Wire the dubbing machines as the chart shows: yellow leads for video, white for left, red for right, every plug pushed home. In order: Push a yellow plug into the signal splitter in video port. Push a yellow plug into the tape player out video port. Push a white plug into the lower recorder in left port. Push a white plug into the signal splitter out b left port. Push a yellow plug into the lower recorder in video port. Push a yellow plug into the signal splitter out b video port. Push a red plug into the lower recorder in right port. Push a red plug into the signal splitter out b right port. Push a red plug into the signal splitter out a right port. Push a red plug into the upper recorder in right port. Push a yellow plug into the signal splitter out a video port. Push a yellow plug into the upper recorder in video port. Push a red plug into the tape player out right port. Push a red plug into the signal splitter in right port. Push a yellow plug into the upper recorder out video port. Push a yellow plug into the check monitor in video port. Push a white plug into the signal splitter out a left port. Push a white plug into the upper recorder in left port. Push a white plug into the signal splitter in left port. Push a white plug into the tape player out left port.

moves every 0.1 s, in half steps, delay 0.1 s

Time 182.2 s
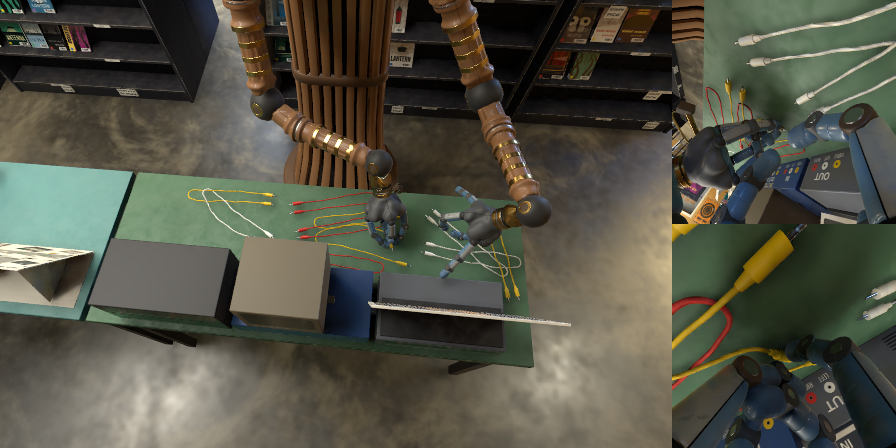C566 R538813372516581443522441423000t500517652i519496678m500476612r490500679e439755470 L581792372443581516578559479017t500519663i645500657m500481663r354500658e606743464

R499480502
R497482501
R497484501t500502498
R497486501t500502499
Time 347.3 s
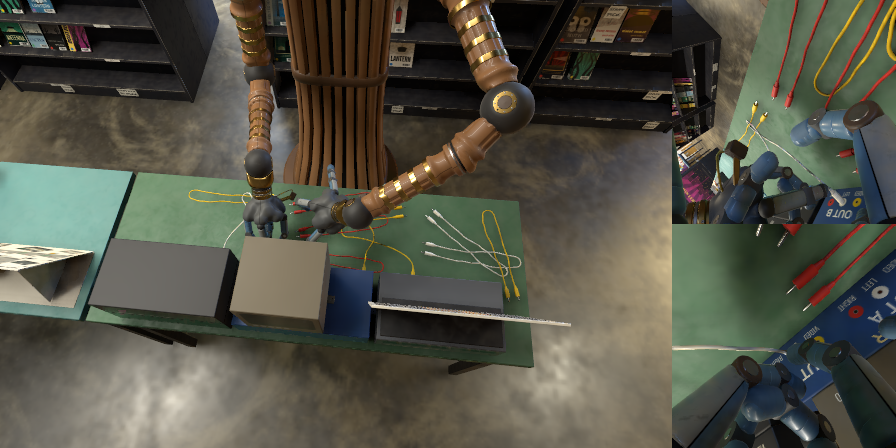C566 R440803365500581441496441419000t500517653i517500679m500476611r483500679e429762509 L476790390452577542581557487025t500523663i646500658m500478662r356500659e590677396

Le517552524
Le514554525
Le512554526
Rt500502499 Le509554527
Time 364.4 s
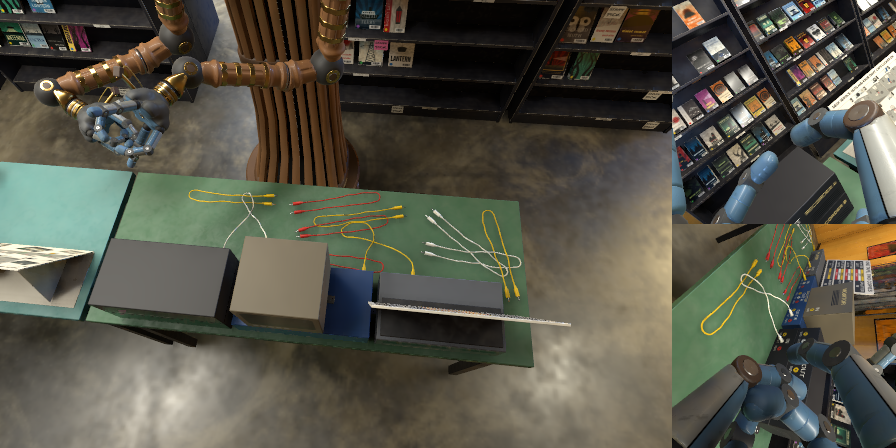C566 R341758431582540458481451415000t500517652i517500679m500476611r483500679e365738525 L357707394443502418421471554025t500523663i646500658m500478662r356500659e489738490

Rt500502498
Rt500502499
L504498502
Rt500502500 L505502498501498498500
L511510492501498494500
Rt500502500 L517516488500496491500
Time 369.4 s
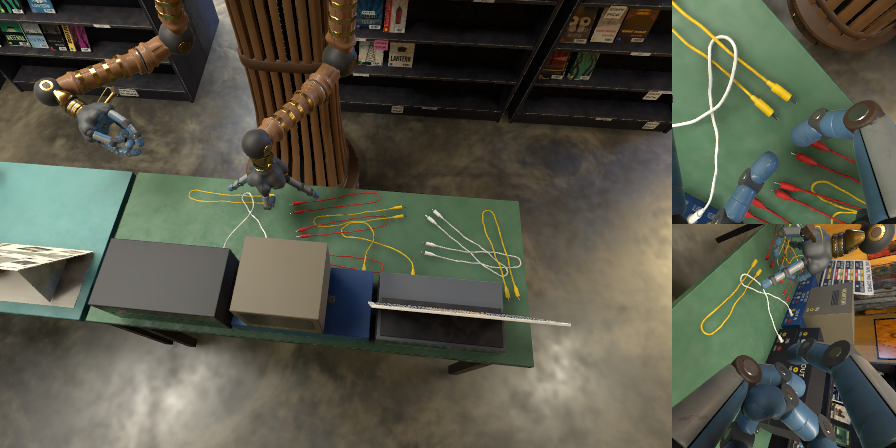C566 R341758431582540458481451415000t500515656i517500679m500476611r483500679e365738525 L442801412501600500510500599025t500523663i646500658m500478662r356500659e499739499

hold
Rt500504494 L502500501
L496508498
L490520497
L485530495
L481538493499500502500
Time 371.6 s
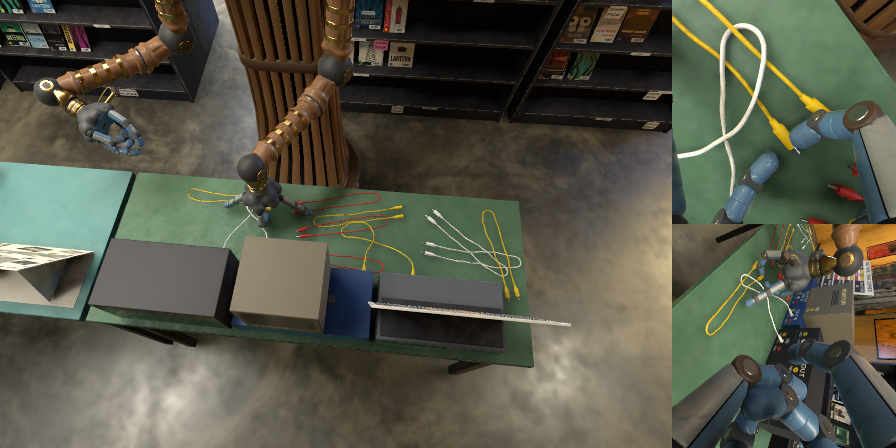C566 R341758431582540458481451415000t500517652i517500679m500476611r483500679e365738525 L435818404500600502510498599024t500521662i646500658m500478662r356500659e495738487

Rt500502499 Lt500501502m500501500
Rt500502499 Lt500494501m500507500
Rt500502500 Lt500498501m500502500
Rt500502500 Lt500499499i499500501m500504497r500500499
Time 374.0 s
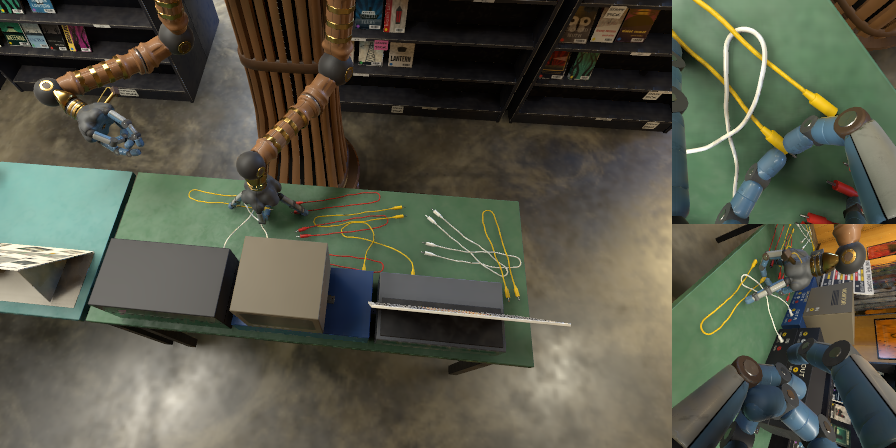C566 R341758431582540458481451415000t500517653i517500679m500476611r483500679e365738525 L435816404500600500510500599005t500513661i630500670m499488661r370500670e496738489

L501486503
hold
Rt500502498
Rt500502499
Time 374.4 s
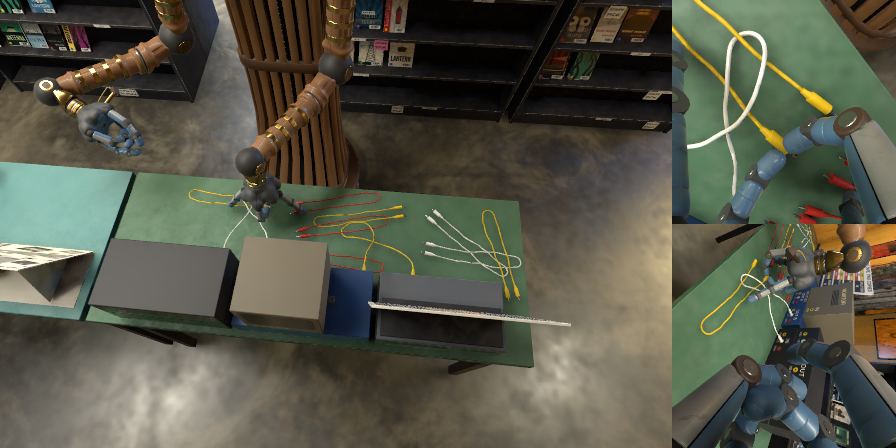C566 R341758431582540458481451415000t500517652i517500679m500476611r483500679e365738525 L435813405500600500510500599005t500513661i629500671m499488661r376500674e496738490

hold
R513502500t500502499e502500505 L504494500497504501500
R530508495t500502500e506500514 L508488497493510505500
R546514489e497496537 L511482496489516508500
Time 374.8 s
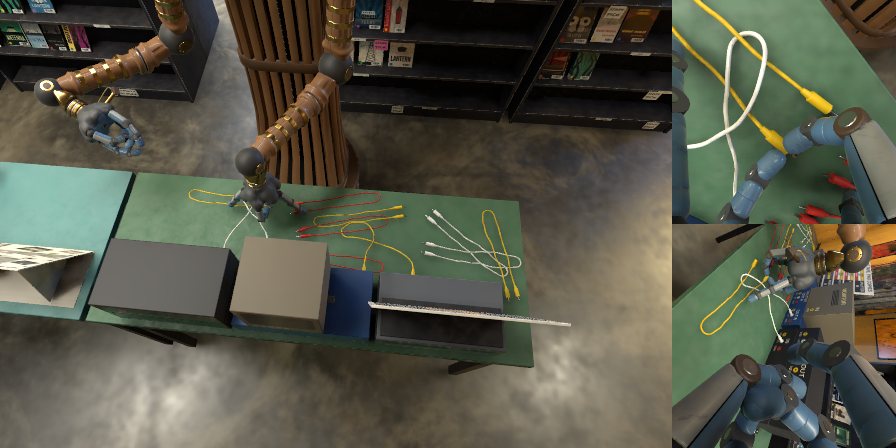C566 R341759430582540458481451415000t500517654i517500679m500476611r483500679e365738526 L435813404500600499511501599005t500513661i629500671m499488661r376500674e496738490

R557518488e481490560 L511476496485520508500
R564520489t500504495e471484566 L509474496485522508500
R566522488e479486552 L510476494485522508500
R567524487500500500500t500504494 L510480494485522508500
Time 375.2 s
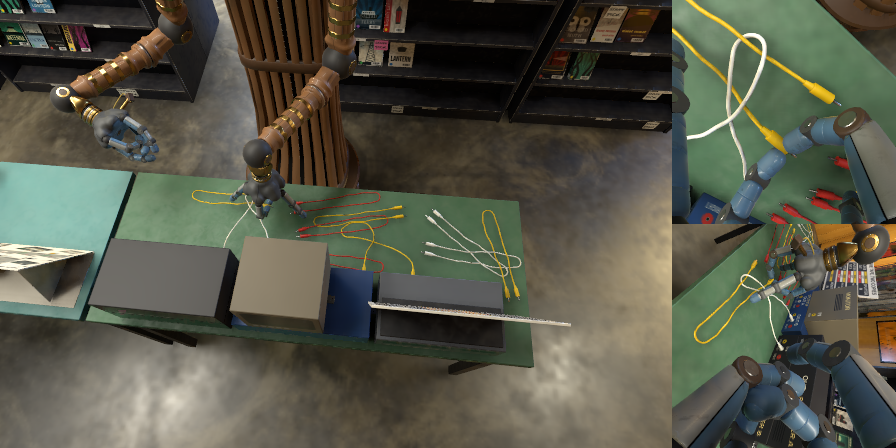C566 R353763427582540459481451415000t500516656i517500679m500476611r483500679e362736537 L437808403493599490525511596005t500513661i629500671m499488661r376500674e498739498

R568524485 L510484494482522509500
R568524485 L511484496482522509500
R567524487 L510486498484522510500
R565524486500498500500 L509488496484522510500
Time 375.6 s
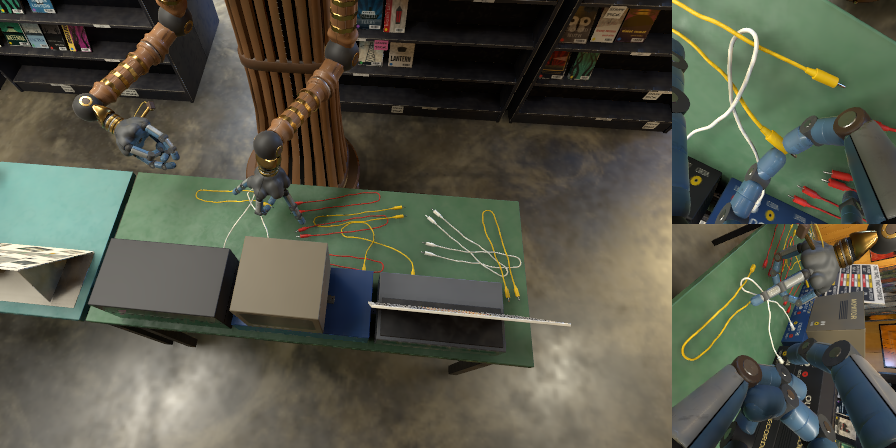C566 R368769424582540459481451415000t500517652i517500679m500476611r483500679e362734543 L438804401484597480540525588005t500513661i629500671m499488661r376500674e501739506

R564524485t500502499 L509488496484522510500
R564524483 L508490497485524508500
R565526486t500502499e499498506 L509490496482522509500
R568526485t500502499 L509492496482522509500
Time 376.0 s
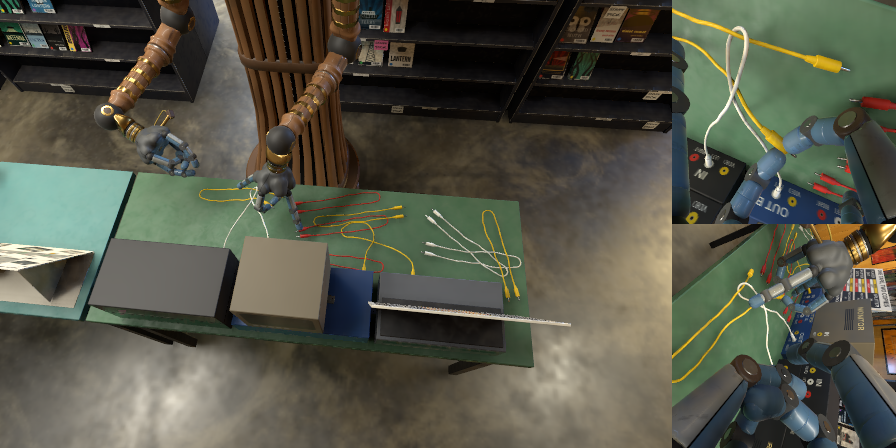C566 R382774420582540460482451415000t500517653i517500679m500476611r483500679e364734544 L439802399474593473553538576005t500513661i629500671m499488661r376500674e503739513

R566524484t500502500 L509492496484522510500
R565522481t500502500 L508492497484522510500
R566524479t500502498 L509494496484522510500
R566524479t500504495 L509494496484522510500
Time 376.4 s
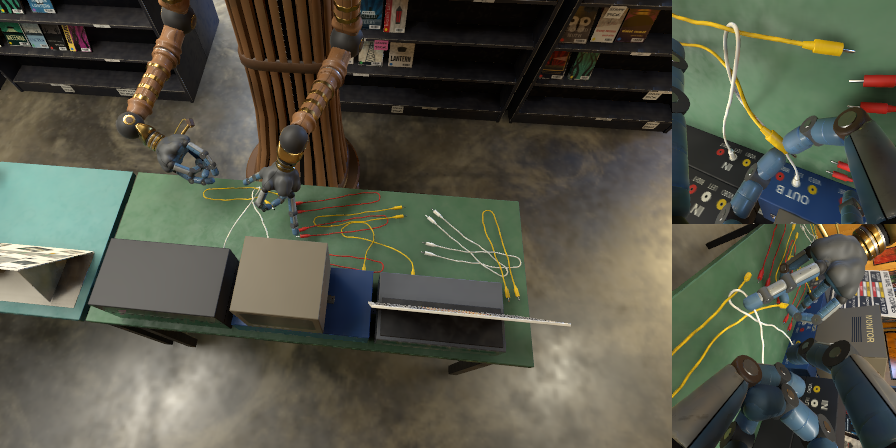C566 R396780416582540460482451415000t500515656i517500679m500476611r483500679e364735544 L440800398462586467562550560005t500513661i629500671m499488661r376500674e504739519

R567524482t500504494 L509494496485522508500
R568524485499498502500t500504495 L508494497485524508500
R566524488t500503496 L508494497484524510500
R564522487500500500500e502504487 L508494497484522510500
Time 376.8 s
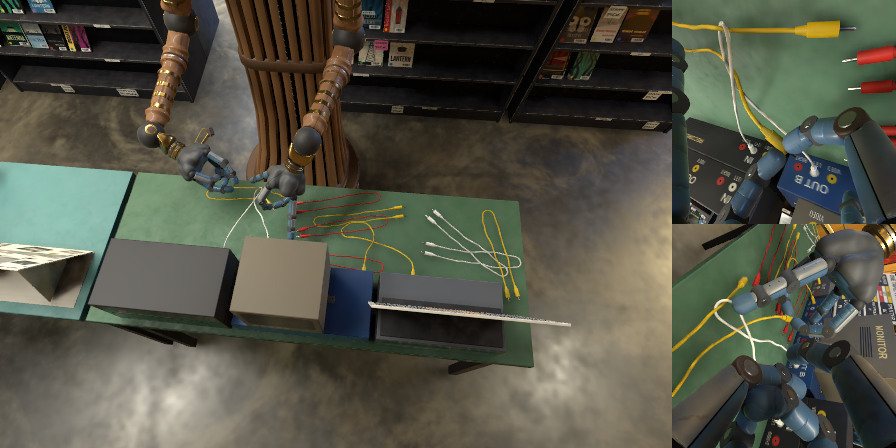C566 R411786412583540460483451415000t500517653i517500679m500476611r483500679e367736541 L441798397451580465568560542005t500513661i629500671m499488661r376500674e506738521

R562522488 L508496497484522510500
R556520490 L505498498484522510500
R549518491t500502499 L505498498487520509500
R542516492 L505496498489516508500
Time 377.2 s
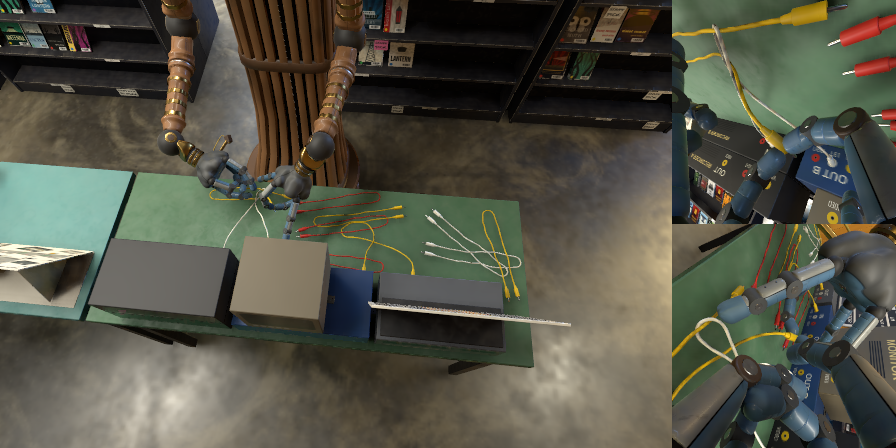C566 R425791409583540461483451414000t500517652i517500679m500476611r483500679e368737538 L442798396439572465569569522005t500513661i629500671m499488661r376500674e507738522

R535512493t500502499 L503498499491512504500
R522506496t500502499 L502500501494508504500
R509502500t500502500 L502498501
Rt500502500
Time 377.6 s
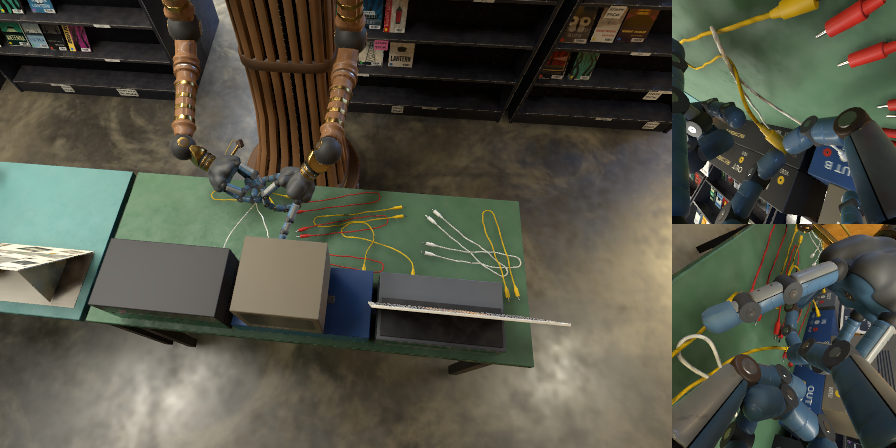C566 R432794407583540460483451414000t500517654i517500679m500475611r483500679e370737535 L443797395433567467568573510005t500513661i629500671m499488661r376500674e507738521

Rt500503498
Rt500504495
hold
Rt500504495
R499500502t500503496 L498500504
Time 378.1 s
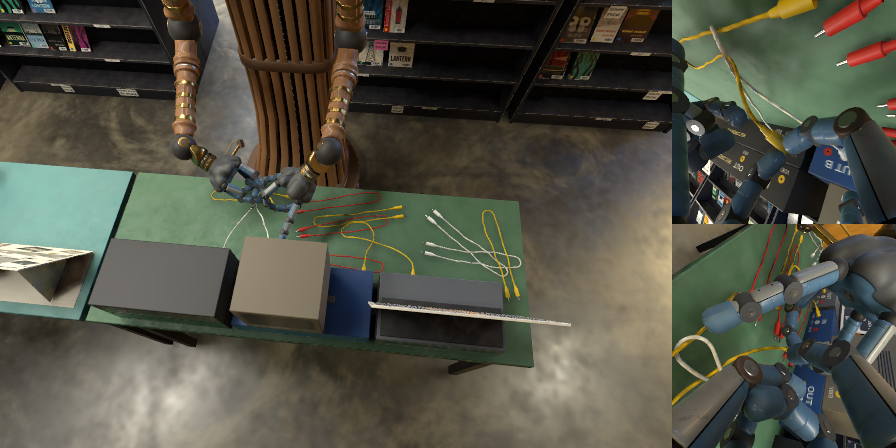C566 R432794407583540460483451414000t500517653i517500679m500476611r483500679e370737535 L443797395433566467567573510005t500513661i629500671m499488661r376500674e507738521

hold
R499498502
hold
Rt500502498
R502500501t500502499
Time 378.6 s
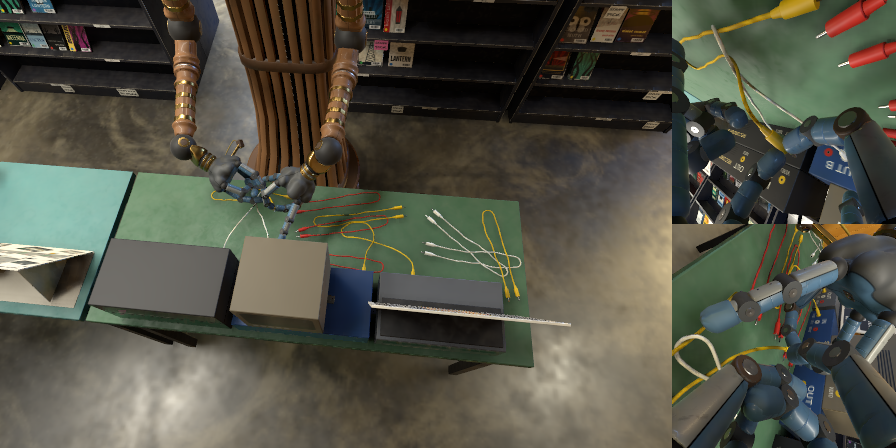C566 R432794407583540460483451414000t500517652i517500679m500476611r483500679e370737535 L443797395433566467567573510005t500513661i629500671m499488661r376500674e507738521

R513504497
R524510492498498499500t500502500
R528512489t500502500
R526512488t500502500
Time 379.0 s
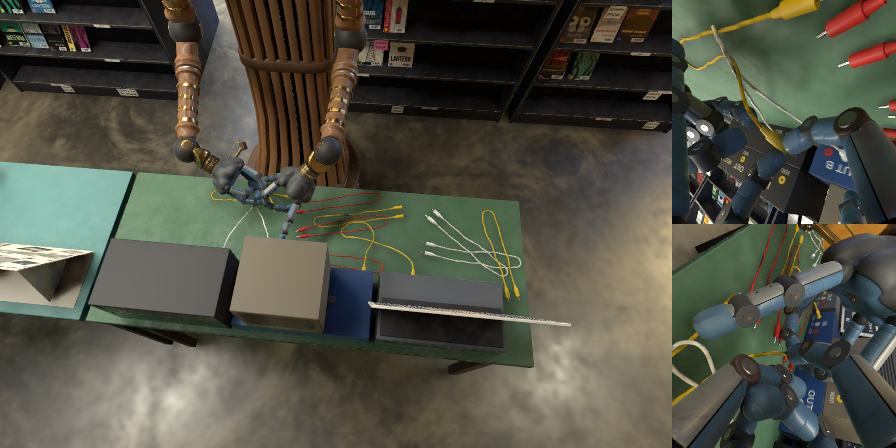C566 R436796406583539461483451415000t500516654i517500679m500476611r483500679e371738533 L443797395433566467567573510005t500513661i629500671m499488661r376500674e507738521

R521508488t500503498
R517504493t500504495
R511500496
Rt500504494
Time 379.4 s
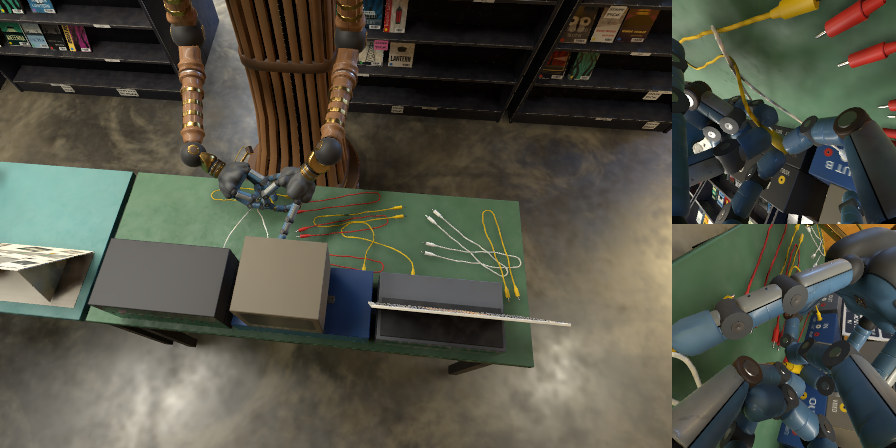C566 R440798403583539461483451415000t500516655i517500679m500476611r483500679e373738530 L443797395433566467567573510005t500513661i629500671m499488661r376500674e507738521

R499500502
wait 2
R501498503t500502498
Rt500502499i492500498r507500499
hold
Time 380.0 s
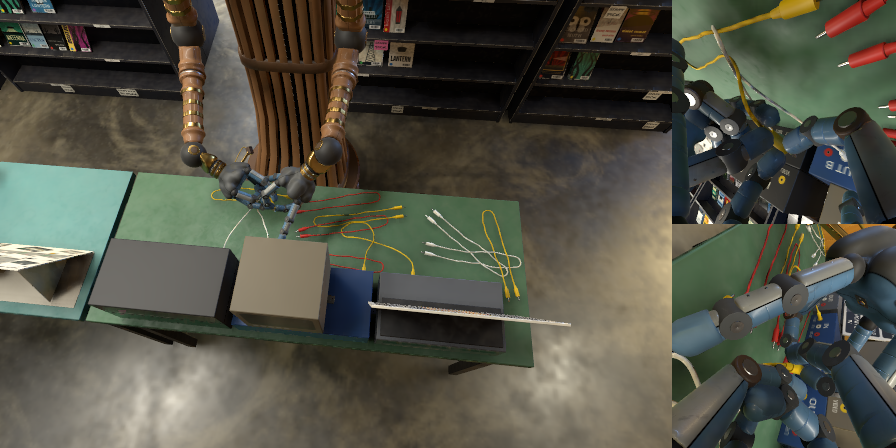C566 R440798403583540461483451415000t500517652i517500679m500476611r483500679e373738530 L443797395433566467567573510005t500513661i629500671m499488661r376500674e507738521

Rt500502499i491500498r508500498
Rt500502499i491500497r508500497
Rt500502500i490499497r510500496
Rt500502500i489499495r510501496
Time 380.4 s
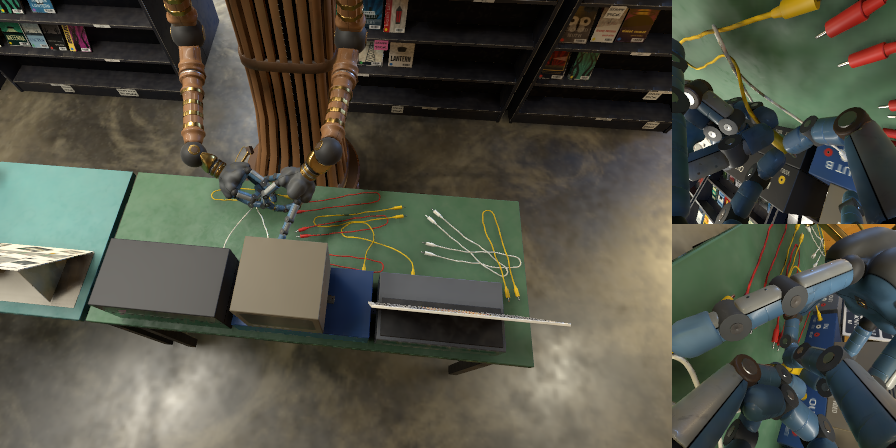C566 R440798403583540461483451415000t500517654i511500679m500475611r489500678e373738530 L443797395433566467567573510005t500513661i629500671m499488661r376500674e507738521

Ri486499492r512501495
Rt500504495i484500490r514501492
Rr516502490
Rt500504494
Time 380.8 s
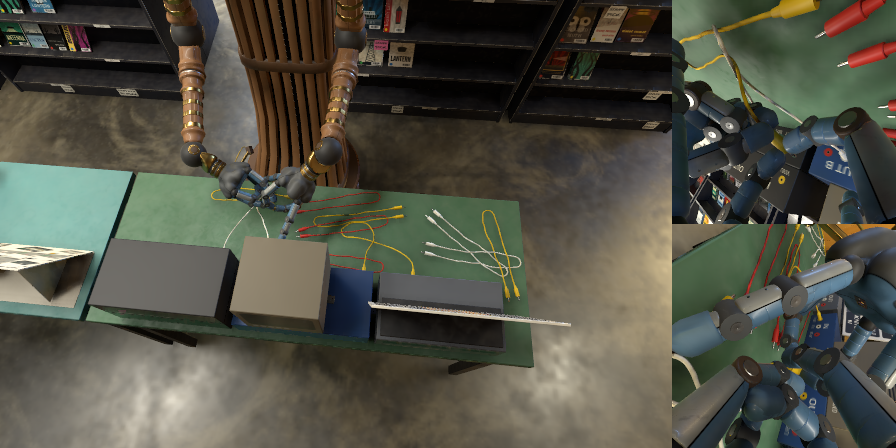C566 R440798403583540461483451415000t500515656i510500679m500476611r490500679e373738530 L443797395433566467567573510005t500513661i629500671m499488661r376500674e507738521

hold
hold
Lt500496497m500507495r497500498
L500498500t500499499m500502499r499500499
Lt500501500m500499500r499500500
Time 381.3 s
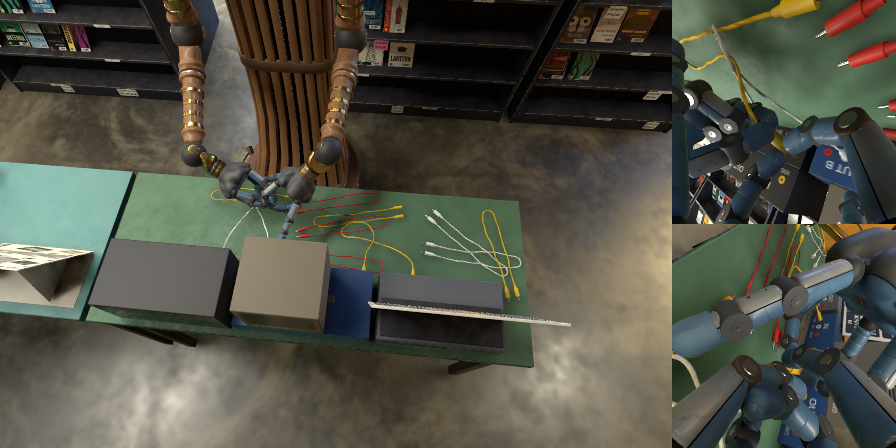C566 R440798403583540461483451415000t500517652i510500679m500476611r490500679e373738530 L443797395433566467567573510005t500513661i629500671m499488661r376500674e507738521

Lt500502500m500498500
L502500501t500502500m500498500
Lt500503500m500497500r499500500
Lt500507501i506500495m500493501r491500495
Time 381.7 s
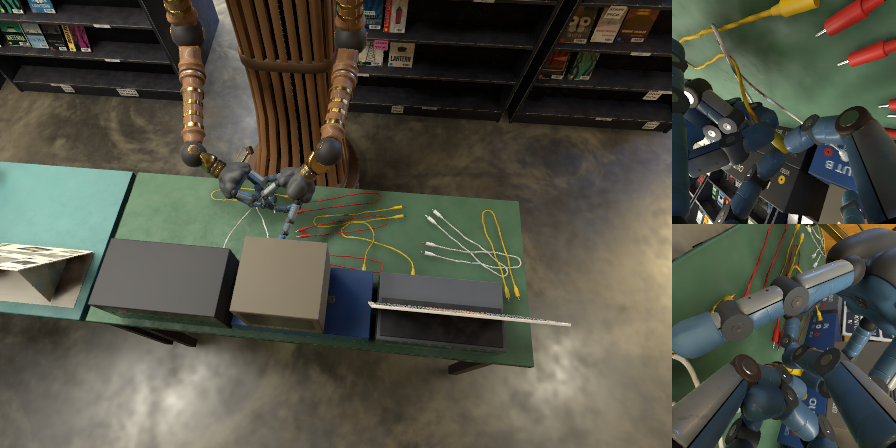C566 R440798403583540461483451415000t500517652i510501679m500475611r490500679e373738530 L443797395433566467567573510008t500515662i629500671m499486661r376500674e507739521

Lt500507501i510500493m501493501r488500492
Li511500492m501494501r488500492
Li511500491r490500492
Lm500498501r494500495
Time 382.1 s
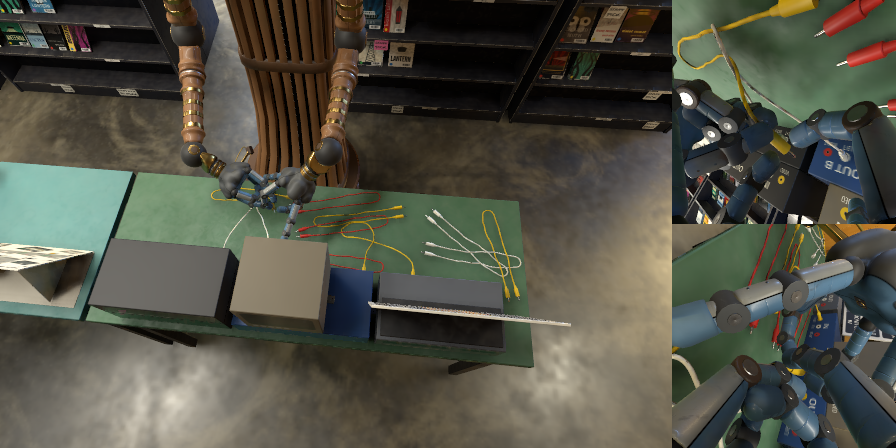C566 R440798403583540461483451415000t500516653i510501679m500476611r490500679e373738530 L443797395433566467567573510023t500522663i638500665m500479662r365500667e507739521

L500498500r495500496
L504498497i505500496r494500495
L508494497
L513490500i505500496r495500496
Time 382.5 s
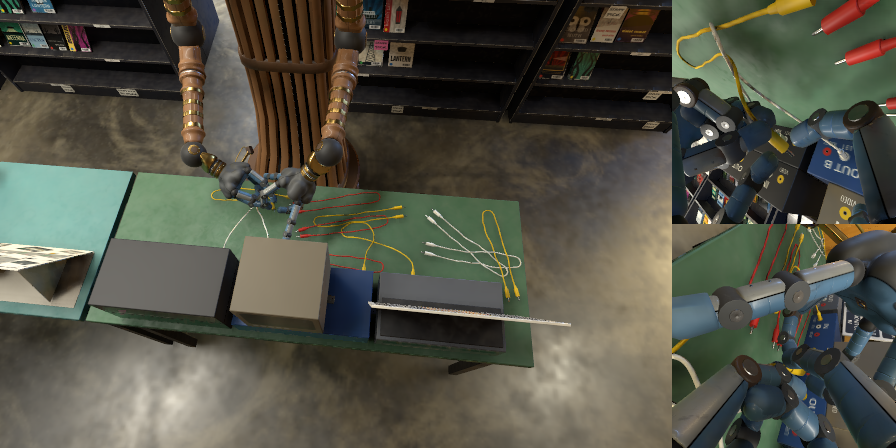C566 R440798403583540461483451415000t500517652i510501679m500476611r490500679e373738530 L443797394433566467567573510025t500522663i643500661m500478663r360500663e507739520

L522484504r495500496
L530476508r495500496
L533472510r497500497
L530474511i502500498
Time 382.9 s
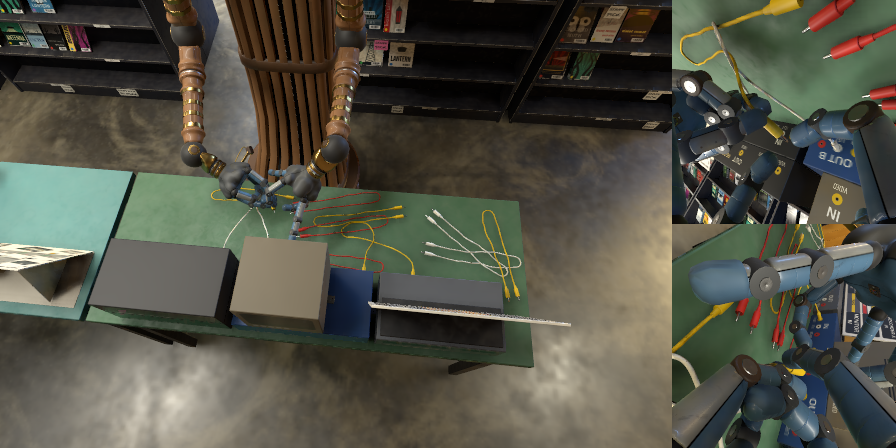C566 R440798403583540461483451415000t500517652i510501679m500476611r490500679e373738530 L448793395433566467567573510025t500522663i644500659m500478663r356500659e507738522

L519484507
hold
hold
hold
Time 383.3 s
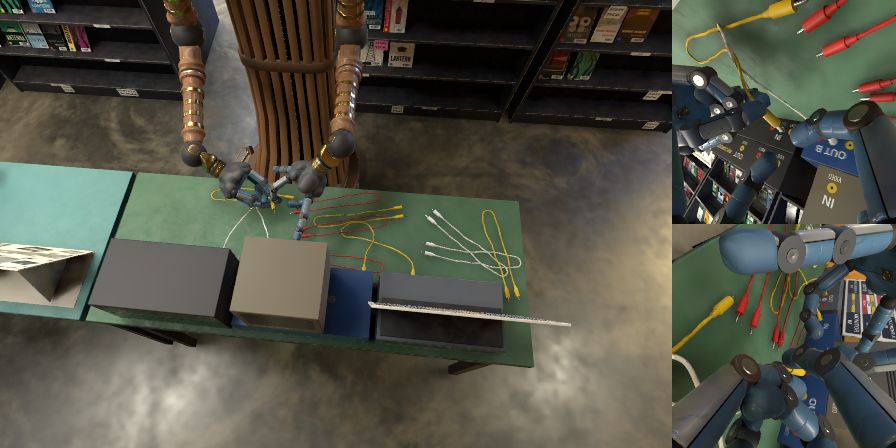C566 R440798403583540461483451415000t500516653i510501679m500476611r490500679e373738530 L452790396433566467567573510025t500522663i644500659m500478663r354500657e508738524

R497498501500504509500 L504496502504506497500
R493498501500508518500 L509492504507512495500
R490498497502510523500 L512492504509516496500
R487496494503512526500 L511492501512518495500
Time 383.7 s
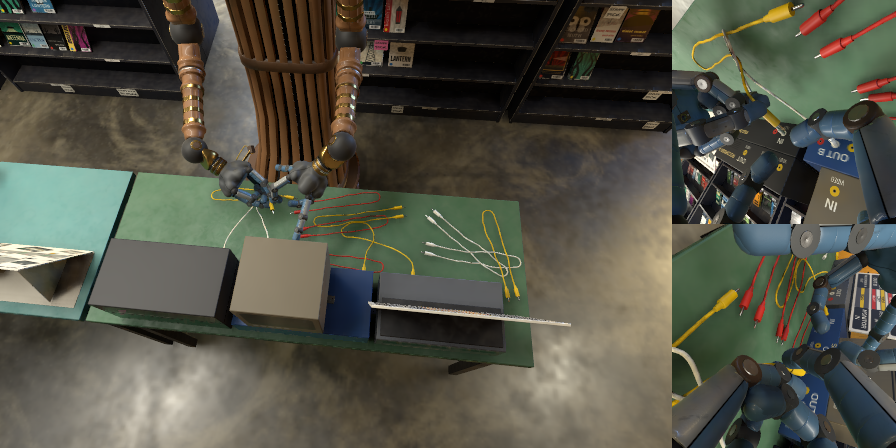C566 R439798403578547458485449415000t500516652i510501679m500476611r490500679e372738532 L453790397433569473570571508025t500522663i644500660m500478663r354500657e508738521

R485496490504514529500 L508490497514520494500
R483498485503514530500 L506490496514520494500
R482498482501512530500 L504494497514520494500
R481498479501514530500 L503494499514522494500
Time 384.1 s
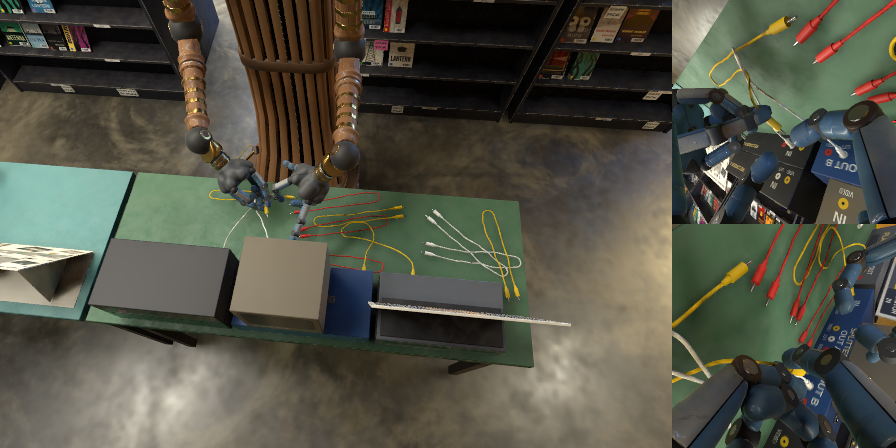C566 R435799400561563452488448415000t500517652i510501679m500476611r490501679e371738534 L455788397433573490573568505025t500522663i644500660m500478663r354500657e506740510

R478500478503514530500 L500496500514522494500
R478498473504514529500 L496498498513520491500
R476500472504514529500 L493498496513520491500
R472502470503514530500 L491498496514522494500
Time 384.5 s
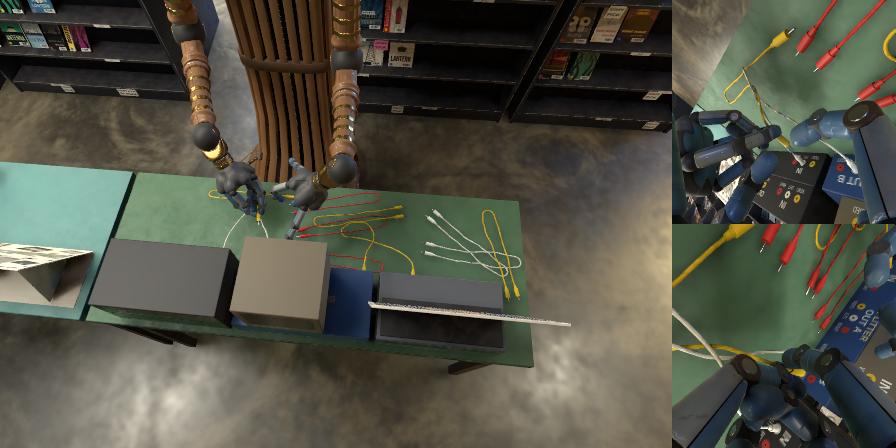C566 R429799394541575448490447416000t500517652i510501679m500475611r490501679e373738532 L454788397436577508577564500025t500522663i644500660m500478663r354500657e504739497

R467506463503514530500 L487498494514522494500
R462512459503514530500 L485500490513520493500
R459524453504514529500 L483500489513520493500
R458532445504512529500 L480500490513520493500
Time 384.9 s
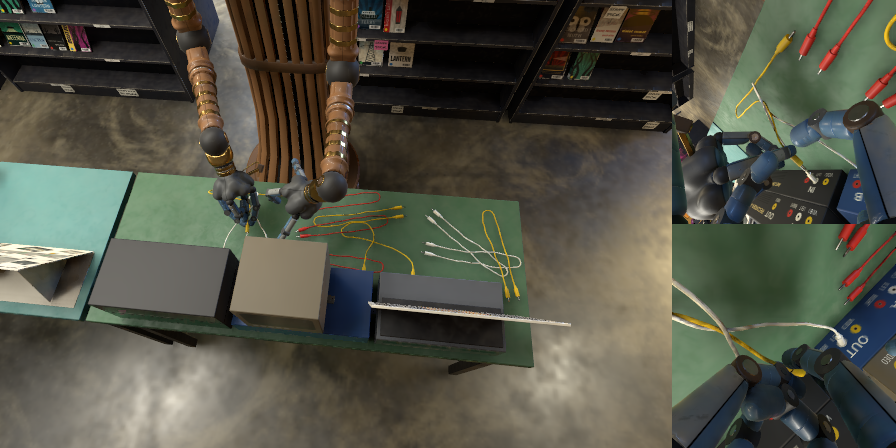C566 R421802385518582446494447416000t500516653i510501679m500476611r490501679e378739524 L452789395442578525579561494025t500522663i644500660m500478663r354500657e501737483

R463530444503512526500 L480502490512516495500
R472524448502510523500 L482502491509514496500
R485516454501506516500 L485502495507512495500
R495508462 L487500498504508496500
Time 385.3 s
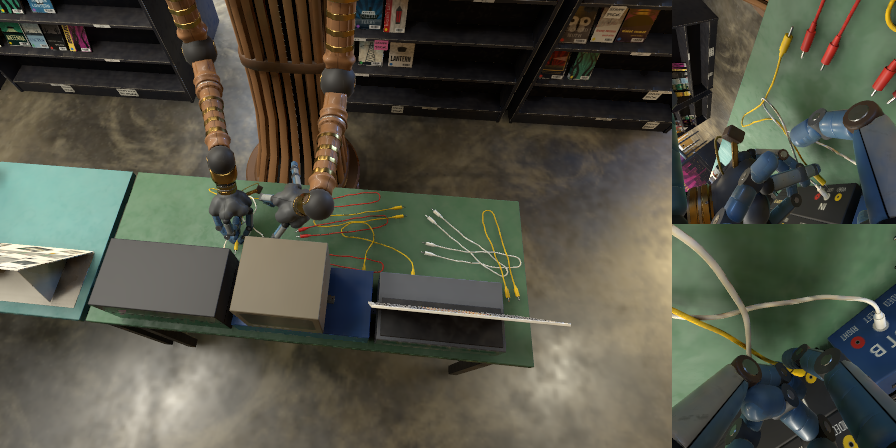C566 R413808372499585447497447415000t500517652i510501679m500476611r490501679e385739511 L448789393449577539580558489025t500522663i644500660m500478663r354500657e497734471

R497502479 L492500498501504498500
L497500501500502500500
hold
hold
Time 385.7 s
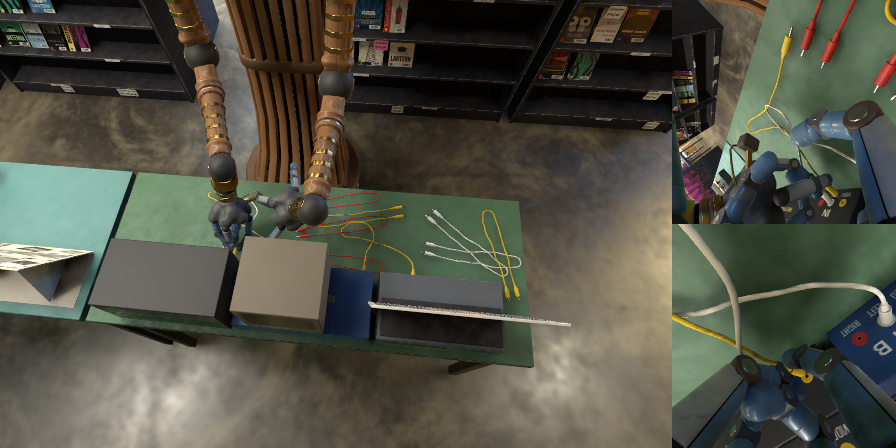C566 R412809368498585447497447415000t500517652i510501679m500476611r490501679e388739506 L447790393452577542581558488025t500522663i644500660m500478663r354500657e496733467

R497498496
R493498492
R493498492
R496498494
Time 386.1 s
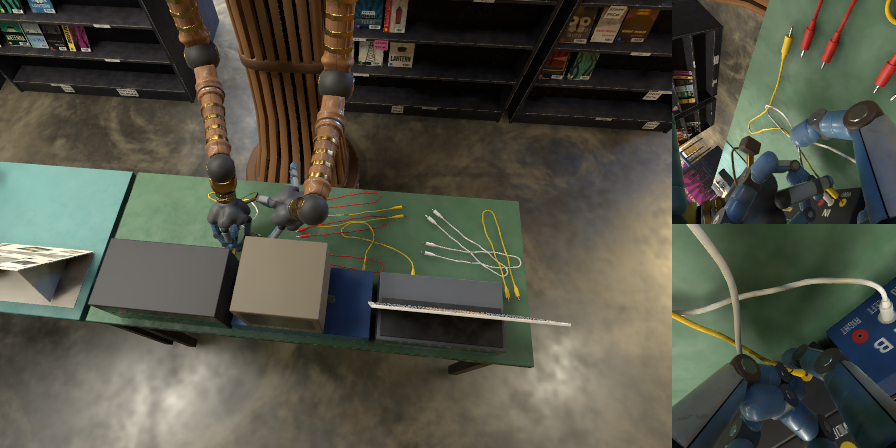C566 R411809367498585447497447415000t500516653i510501679m500476611r490501679e388739505 L447790393451577542581558488025t500522663i644500660m500478663r354500657e496733467

R498498495
R498498495
R498498495
R501496494
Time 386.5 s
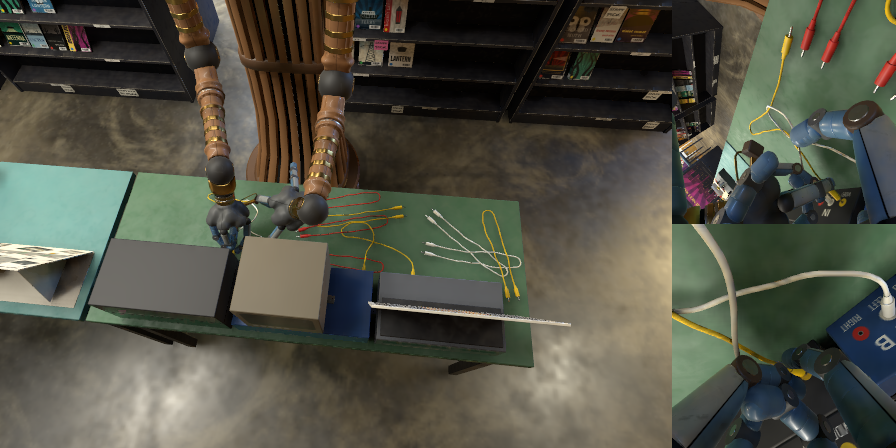C566 R411809365498585447497447415000t500516652i510500679m500476611r490500679e388739504 L447790393451577542581558488025t500522663i644500660m500478663r354500657e496733467

hold
R499498497
hold
hold
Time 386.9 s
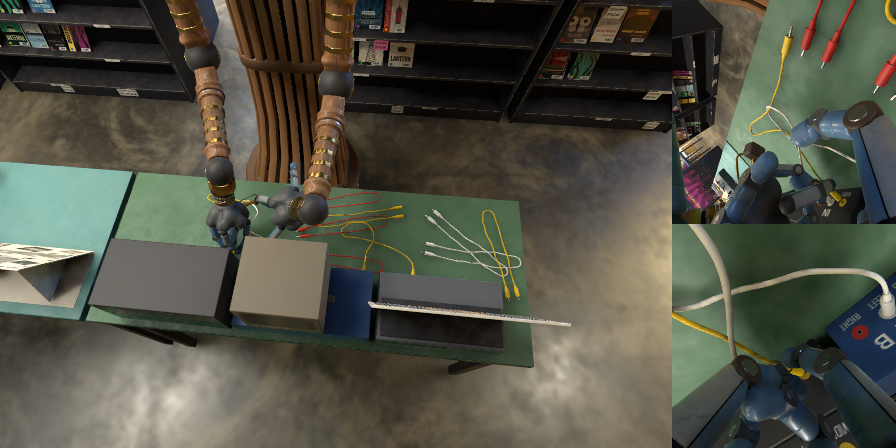C566 R411809364498585447497447415000t500517652i510499679m500476611r490499679e389739503 L447790393451577542581558488025t500522663i644500660m500478663r354500657e496733467

R500496496
R501496494
R500496491
R500496491
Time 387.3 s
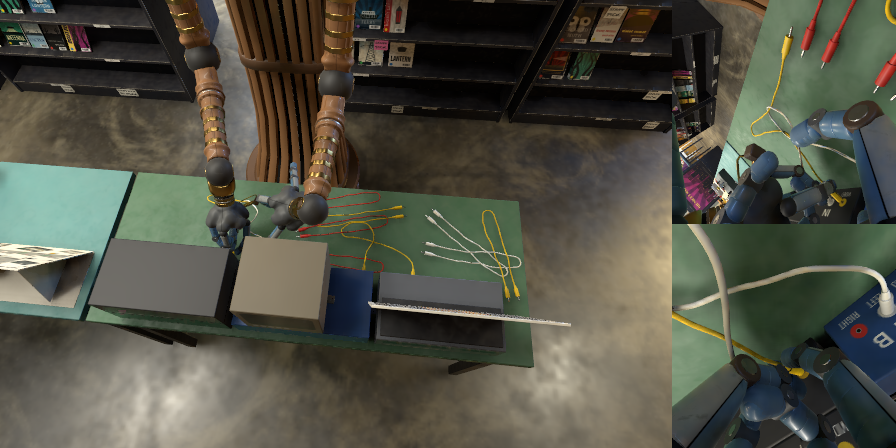C566 R411808364498585447497447415000t500517652i510499679m500475611r490499679e389738502 L447790393451577542581558488025t500522663i644500660m500478663r354500657e496733467

R498496490
R497496487
R497494487
R497494487
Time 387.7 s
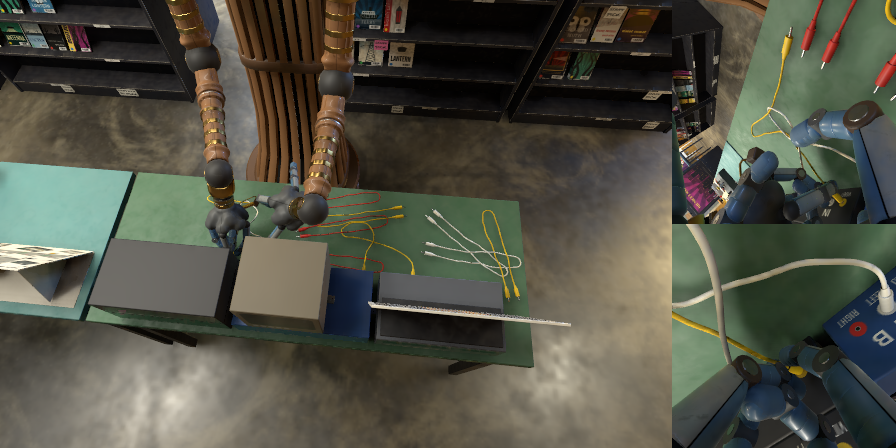C566 R411808362498585448497448415000t500516653i510496679m500476611r490496678e390738501 L447790393451577541581558488025t500522663i644500660m500478663r354500657e496733467

R496494485
R497494483
hold
hold
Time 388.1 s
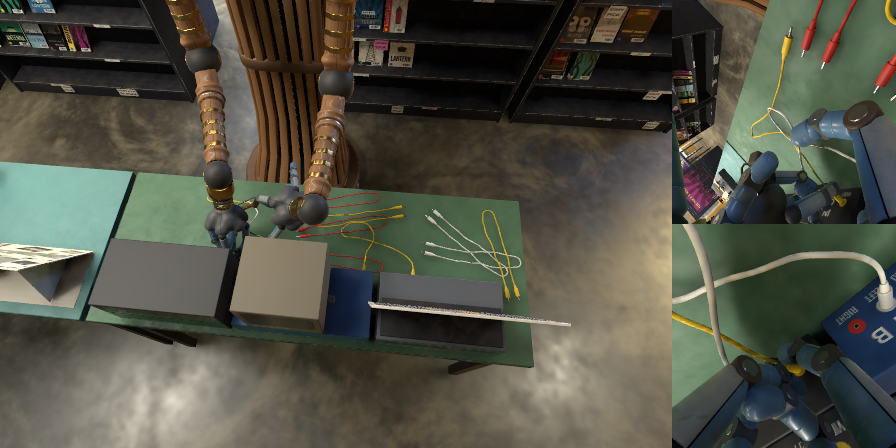C566 R410808361498585448497448415000t500517652i511493679m500476611r491494678e390738500 L447790393451577542581558488025t500522663i644500660m500478663r354500657e496733467

R498494490
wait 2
R500496496
R500498500
R501500503
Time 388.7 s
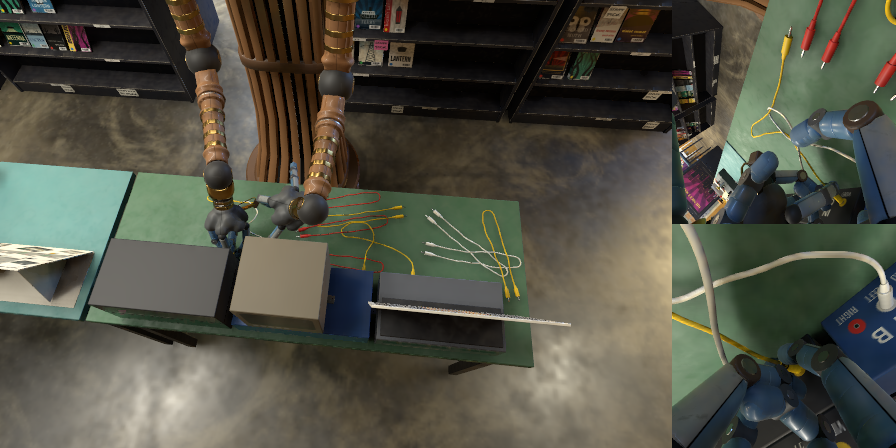C566 R410808361498585448497448415000t500517652i511494679m500475611r491495678e390738500 L447790393451577542581558488025t500522663i644500660m500478663r354500657e496733467

R501502507
R502502510
R502502510
hold
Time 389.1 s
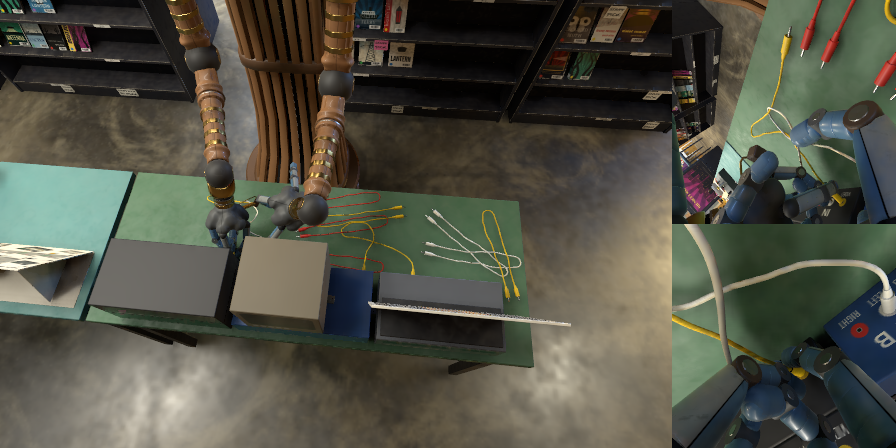C566 R411809363498585447497447415000t500516653i511499679m500476611r491500678e389738501 L447790393451577542581558488025t500522663i644500660m500478663r354500657e496733467

R500500504
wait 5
R500498504
hold
hold
R497496501
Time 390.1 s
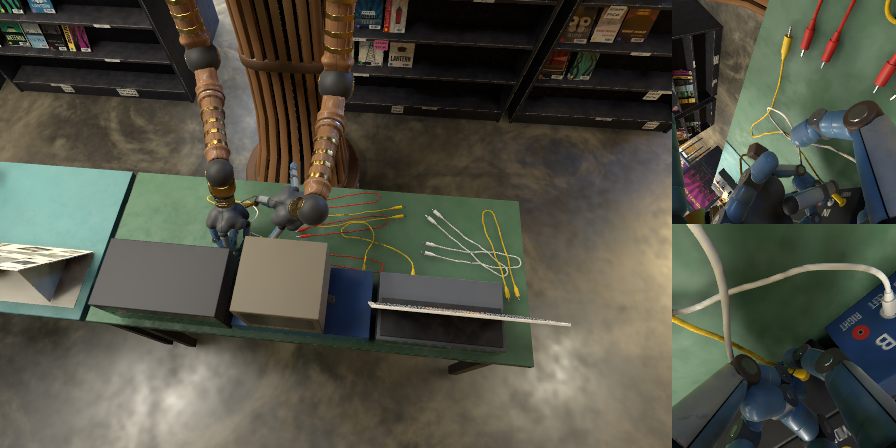C566 R411809363498585447497447415000t500517652i511501679m500475611r491502678e389738502 L447790393451577542581558488025t500522663i644500660m500478663r354500657e496733467

R497494496
R498494495
R497492492
R497492492
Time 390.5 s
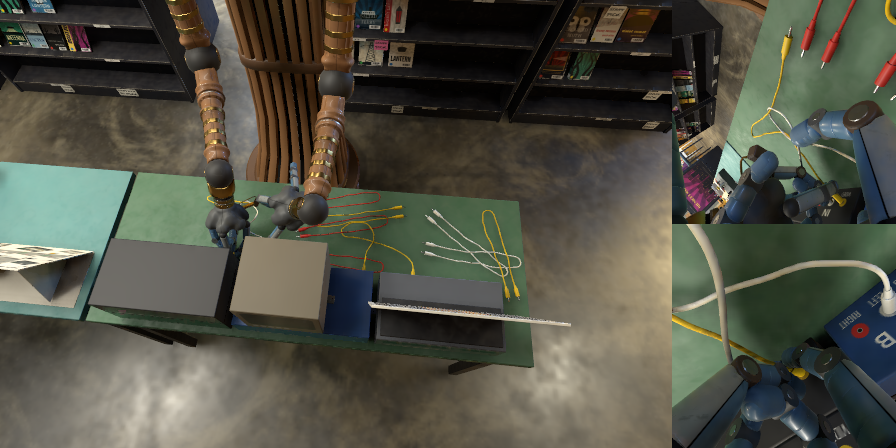C566 R410809363498585447497447415000t500516653i511499679m500476611r491500678e389738501 L447790393451577542581558488025t500522663i644500660m500478663r354500657e496733467

R496492489
R497492487 L499498502
R498490486
R497490483
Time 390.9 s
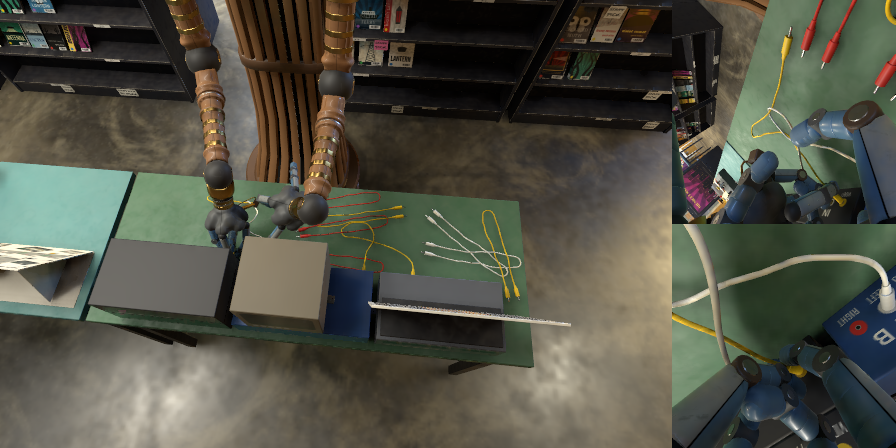C566 R410808362498585448497448415000t500517652i511495679m500476611r491496678e390738500 L447790393451577542581558488025t500522663i644500660m500478663r354500657e496733467

R497490483
hold
R498492486t500502499i491512494r506512497
Ri488512493r508512495
